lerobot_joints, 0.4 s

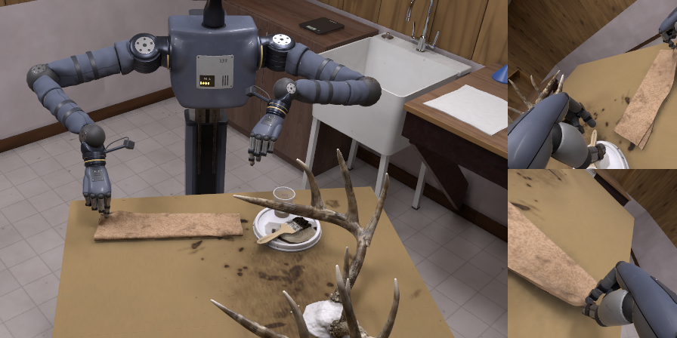R joints 53 77 -68 112 52 -46 41, 526 -356 966, 7 1 -100, 99 11 7, 0, tips 15 38 125, 16 54 126, 6 44 68, -10 40 60, -20 39 54. L joints 78 51 -73 128 53 -62 47, 499 78 1113, 21 -14 -97, -79 55 -26, 16, tips 15 -25 124, 15 -69 125, 6 -43 74, -10 -40 66, -21 -39 59. Torso joints 758. Camera 1939 -231 2068, -81 17 -56, 17 98 6
{"right_j1.pos": 53.2, "right_j2.pos": 76.9, "right_j3.pos": -67.7, "right_j4.pos": 112.3, "right_j5.pos": 51.6, "right_j6.pos": -46.0, "right_j7.pos": 40.8, "right_grip.pos": 0, "right_thumb_x.pos": 15.1, "right_thumb_y.pos": 38.4, "right_thumb_z.pos": 125.4, "right_index_x.pos": 16.2, "right_index_y.pos": 53.7, "right_index_z.pos": 126.2, "right_middle_x.pos": 6.3, "right_middle_y.pos": 43.5, "right_middle_z.pos": 68.0, "right_ring_x.pos": -9.6, "right_ring_y.pos": 39.9, "right_ring_z.pos": 60.2, "right_little_x.pos": -20.4, "right_little_y.pos": 39.0, "right_little_z.pos": 54.2, "left_j1.pos": 78.1, "left_j2.pos": 50.6, "left_j3.pos": -73.2, "left_j4.pos": 128.0, "left_j5.pos": 52.6, "left_j6.pos": -62.3, "left_j7.pos": 47.4, "left_grip.pos": 17, "left_thumb_x.pos": 14.9, "left_thumb_y.pos": -25.0, "left_thumb_z.pos": 124.5, "left_index_x.pos": 15.1, "left_index_y.pos": -68.7, "left_index_z.pos": 125.4, "left_middle_x.pos": 6.4, "left_middle_y.pos": -43.3, "left_middle_z.pos": 74.1, "left_ring_x.pos": -9.7, "left_ring_y.pos": -40.1, "left_ring_z.pos": 66.2, "left_little_x.pos": -21.1, "left_little_y.pos": -39.1, "left_little_z.pos": 59.4, "t1.pos": 758.4}

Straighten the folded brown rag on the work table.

{"right_j1.pos": 48.7, "right_j2.pos": 79.8, "right_j3.pos": -67.4, "right_j4.pos": 114.9, "right_j5.pos": 40.5, "right_j6.pos": -37.9, "right_j7.pos": 49.6, "right_grip.pos": 0, "right_thumb_x.pos": 17.1, "right_thumb_y.pos": 60.2, "right_thumb_z.pos": 116.9, "right_index_x.pos": 20.3, "right_index_y.pos": 32.6, "right_index_z.pos": 117.5, "right_middle_x.pos": 6.3, "right_middle_y.pos": 43.6, "right_middle_z.pos": 63.1, "right_ring_x.pos": -10.5, "right_ring_y.pos": 41.5, "right_ring_z.pos": 56.4, "right_little_x.pos": -20.5, "right_little_y.pos": 40.1, "right_little_z.pos": 51.7, "left_j1.pos": 78.2, "left_j2.pos": 50.5, "left_j3.pos": -73.2, "left_j4.pos": 128.1, "left_j5.pos": 52.5, "left_j6.pos": -62.4, "left_j7.pos": 47.5, "left_grip.pos": 16, "left_thumb_x.pos": 15.0, "left_thumb_y.pos": -24.9, "left_thumb_z.pos": 124.4, "left_index_x.pos": 14.9, "left_index_y.pos": -68.8, "left_index_z.pos": 125.4, "left_middle_x.pos": 6.4, "left_middle_y.pos": -43.5, "left_middle_z.pos": 73.7, "left_ring_x.pos": -9.7, "left_ring_y.pos": -40.5, "left_ring_z.pos": 66.1, "left_little_x.pos": -20.6, "left_little_y.pos": -38.8, "left_little_z.pos": 59.3, "t1.pos": 758.4}
